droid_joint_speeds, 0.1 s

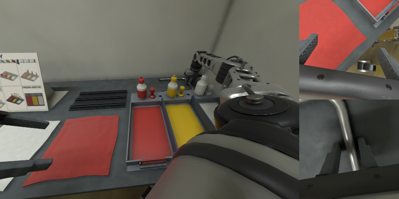R joints 62 77 -64 36 88 -74 -2, 356 -738 834, 13 -11 -98, -64 -77 0, 33. L joints 79 41 -61 119 104 -79 -17, 354 32 1009, -5 -58 -81, -100 9 0, 109. Torso joints 347. Base. Head -45 40. Camera 100 -60 1230, 54 -54 -64, -71 -71 0

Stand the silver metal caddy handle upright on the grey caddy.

[-0.01, 0.00, 0.00, -0.02, 0.02, 0.01, -0.06, 0.88, 0.00, 0.00, 0.00, 0.00, 0.00, 0.00, 0.00, 0.00, 0.000, 0.000, 0.000, 0.00, 0.00, 0.00]
